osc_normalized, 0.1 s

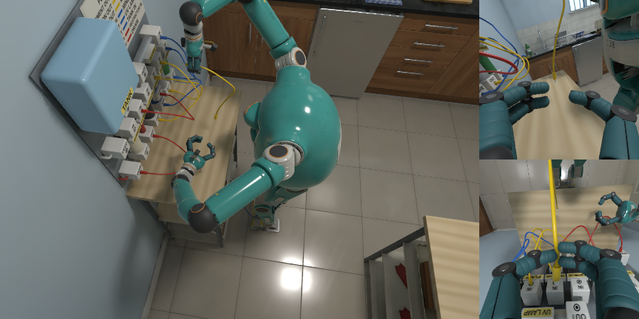R 388 -88 1257, 4 0 -100, 1 100 0, 0, tips 0 -11 130, 12 6 132, -12 6 131. L 347 75 1001, -21 -97 -13, -91 24 -33, 26, tips 0 22 129, 12 -21 130, -12 -21 130. Base. Camera 94 749 2109, 7 -48 -88, -99 -15 0

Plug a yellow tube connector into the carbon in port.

[0.000, 0.000, 0.000, 0.000, 0.000, 0.000, 1.00, 0.000, 0.000, 0.000, 0.000, 0.000, 0.000, 0.000, 0.000, 0.000, 0.000, 0.000, 0.000, 0.000, 0.000, 0.000, 0.58, 0.000, 0.000, 0.000, 0.000, 0.000, 0.000, 0.000, 0.000, 0.000, 0.000, 0.000, 0.000]
